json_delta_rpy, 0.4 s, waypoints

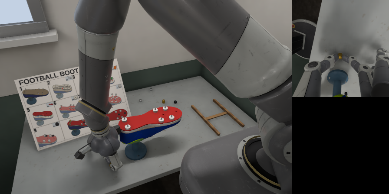R 394 302 26, 2 -6 -100, 94 34 0, 8, tips 0 -17 175, 30 113 167, 0 14 178, -30 113 167. Base. Camera -78 331 656, 76 -28 -59, -36 -93 -2

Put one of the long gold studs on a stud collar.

{"arm": {"position": {"x": 0.1, "y": 0.2, "z": 6.9}, "grip": 0.00, "thumb": {"thumb_x": 0.0, "thumb_y": 8.3, "thumb_z": -3.4}, "index": {"index_x": 0.0, "index_y": -9.4, "index_z": 5.7}, "middle": {"middle_x": 0.0, "middle_y": -13.5, "middle_z": -5.6}, "ring": {"ring_x": 0.0, "ring_y": -9.7, "ring_z": 6.1}}}
